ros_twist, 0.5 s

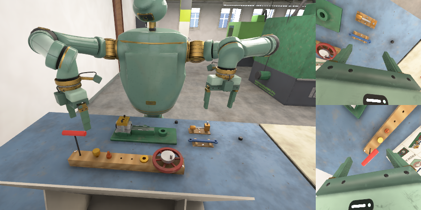R 525 -206 176, -1 1 -100, 61 79 0, 101. L 385 299 188, 0 0 -100, -17 99 0, 90. Base. Camera 953 88 473, -88 -5 -46, -7 100 2

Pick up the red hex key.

right_twist: {linear: {x: 0.045, y: -0.028, z: 0.003}, angular: {x: -0.01, y: -0.02, z: 1.13}}
right_gripper: {position: 0.104}
left_twist: {linear: {x: 0.000, y: 0.000, z: 0.000}, angular: {x: 0.00, y: 0.00, z: 0.00}}
left_gripper: {position: 0.090}
cmd_vel: {linear: {x: 0.000, y: 0.000}, angular: {z: 0.000}}
